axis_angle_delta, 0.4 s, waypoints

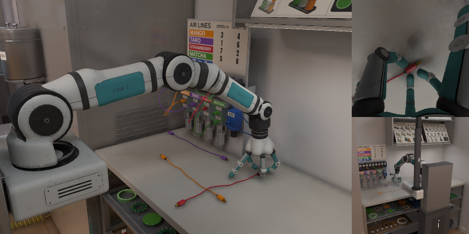R 802 -25 13, 11 -2 -99, -4 -100 2, 29, tips 0 -22 133, 113 -37 129, 14 19 133, -13 18 133, -113 -36 129. Base. Camera -86 -711 594, 55 77 -32, 81 -58 0

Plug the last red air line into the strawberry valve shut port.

position: -0.3 -0.6 -1.2; rotation: 0.26 0.79 -0.55 4.0; gripper: 2.9; thumb: 0.0 0.0 0.0; index: 0.0 0.0 0.0; middle: 0.0 0.1 -0.1; ring: 0.0 0.0 0.0; little: 0.0 0.0 0.0
base: 0.0 0.0 0.0
